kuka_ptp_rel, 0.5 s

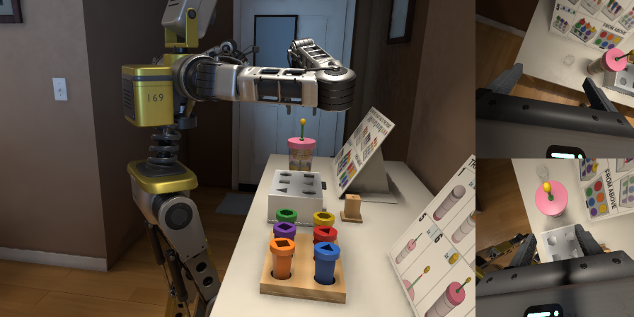R joints 86 57 -67 128 -91 83 23, 394 -138 1098, 30 32 -90, 75 -66 1, 70. L joints 69 69 -47 119 -95 75 15, 469 244 1136, 54 -34 -77, -53 -85 0, 110. Torso joints 454. Base. Camera -350 -1086 1274, 46 85 -27, 88 -47 1

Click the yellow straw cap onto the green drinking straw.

R: PTP_REL {A1 -1.46, A2 4.83, A3 1.63, A4 3.16, A5 0.57, A6 -3.37, A7 -1.23}
L: PTP_REL {A1 0.03, A2 -0.02, A3 0.00, A4 0.05, A5 -0.02, A6 0.04, A7 0.06}
